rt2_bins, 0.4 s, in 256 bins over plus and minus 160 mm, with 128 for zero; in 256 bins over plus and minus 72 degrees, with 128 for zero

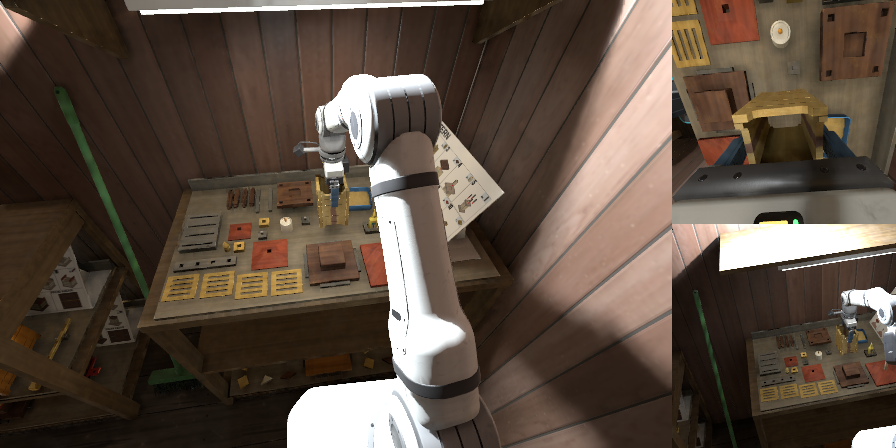R 668 89 160, 0 0 -100, 100 4 0, 88. Head -6 46. Camera 4 142 722, 69 -7 -72, -10 -100 0

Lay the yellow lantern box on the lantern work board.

0 128 128 111 128 128 128 67 128 128
